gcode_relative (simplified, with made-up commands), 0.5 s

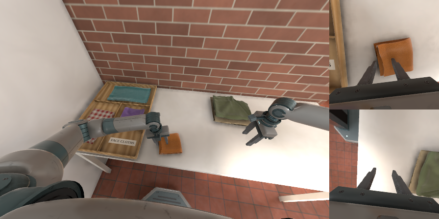R 497 -409 961, 0 0 -100, 100 0 0, 60. L 458 73 840, 3 -15 -99, 19 -97 15, 55. Base. Head 8 50. Camera 132 9 1578, 63 9 -77, 14 -99 0

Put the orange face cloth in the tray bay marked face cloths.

T2 G91 G1 X0.0 Y0.3 Z-21.8
